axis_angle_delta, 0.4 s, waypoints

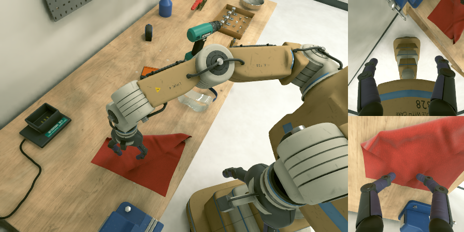R 546 -268 46, 5 5 -100, -90 43 -2, 46, tips 0 -32 146, 0 31 146. L 347 5 276, 0 0 -100, 0 -100 0, 126, tips 0 75 146, 0 -74 147. Camera 536 38 709, -22 -52 -82, -96 27 9

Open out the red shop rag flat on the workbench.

right position: -0.4 0.1 0.0; rotation: 0.24 0.38 -0.90 3.3; gripper: 4.6; thumb: 0.0 -0.1 0.0; index: 0.0 0.0 0.0
left position: 0.0 0.0 0.1; rotation: -0.63 -0.78 0.05 0.1
